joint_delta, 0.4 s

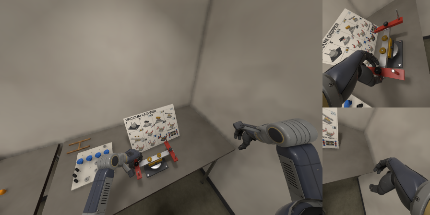R joints 82 51 -54 123 42 -105 27, 393 -392 369, 0 0 -100, 92 -39 0, 44, tips 15 18 124, 24 76 125, 6 76 125, -10 40 66, -22 39 59. L joints 60 3 -63 100 24 -70 -35, 441 125 124, 0 -1 -100, -80 59 0, 37, tips 15 -20 125, 24 -73 125, 6 -73 125, -10 -40 66, -22 -39 60. Torso joints 780. Base. Camera 118 -9 805, 79 -5 -61, -7 -100 0

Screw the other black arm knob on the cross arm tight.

R501499500500500500499501t500500500i500500500m500501500r500500500l500500500 L496499498502490501507493t500493500i500505500m500506500r500500500l500500500 B500500500
